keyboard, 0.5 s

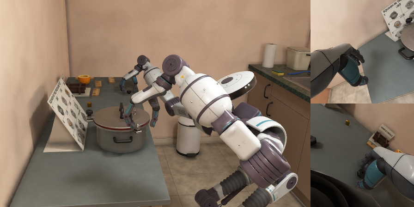R -177 735 2284, 0 100 0, -96 0 -26, 58, tips 21 19 153, 34 97 155, 9 97 155. L -32 483 1097, 0 100 0, 98 0 18, 55, tips 21 -20 153, 33 -96 154, 9 -96 154. Base. Camera 762, 1 34 94, 100 -4 0

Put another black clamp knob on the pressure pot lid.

R> x20 thumb 0 12 0 index 0 -11 0 middle 0 -11 0
